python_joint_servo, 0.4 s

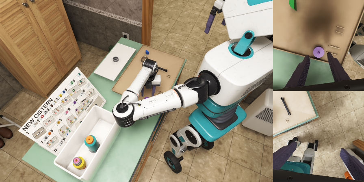R joints 122 48 -84 115 123 -107 73, 335 -191 1179, 0 0 -100, 0 -100 0, 128. L joints 65 77 -76 136 -101 87 24, 301 294 908, -1 0 -100, -57 -82 0, 51. Torso joints 397. Base. Camera -174 673 1849, 47 -29 -83, -54 -84 0
right.servo_j([2.130, 0.838, -1.465, 2.008, 2.151, -1.861, 1.278])
right.gripper.move(0.128)
left.servo_j([1.129, 1.352, -1.327, 2.378, -1.766, 1.510, 0.420])
left.gripper.move(0.051)
torso.move(0.397)
base.move(0.000, 0.000, 0.000)

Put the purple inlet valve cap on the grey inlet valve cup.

left.servo_j([1.110, 1.350, -1.337, 2.366, -1.780, 1.490, 0.205])
